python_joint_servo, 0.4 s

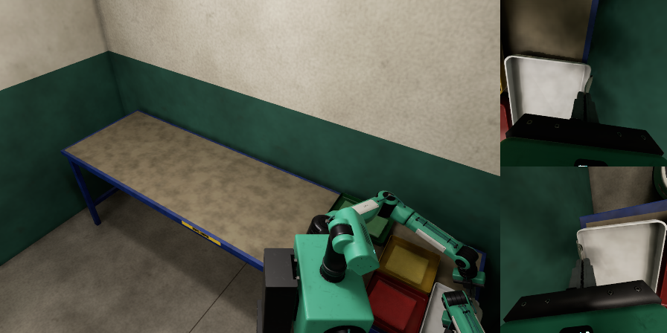R joints 88 17 -101 98 63 -90 28, 609 -40 117, 36 -24 -90, -75 50 -43, 2. L joints 80 36 -88 85 74 -61 -72, 735 151 119, 36 -24 -90, 75 -51 43, 3. Torso joints 641. Base. Camera -210 -654 1470, 0 78 -63, 100 0 0
right.servo_j([1.533, 0.293, -1.767, 1.713, 1.098, -1.577, 0.492])
right.gripper.move(0.002)
left.servo_j([1.393, 0.624, -1.535, 1.489, 1.286, -1.063, -1.255])
left.gripper.move(0.003)
torso.move(0.641)
base.move(0.000, 0.000, 0.000)

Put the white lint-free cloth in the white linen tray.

right.servo_j([1.510, 0.274, -1.778, 1.736, 1.077, -1.586, 0.541])
right.gripper.move(0.000)
left.servo_j([1.367, 0.668, -1.538, 1.542, 1.264, -1.038, -1.244])
left.gripper.move(0.000)
base.move(0.000, 0.000, -0.001)
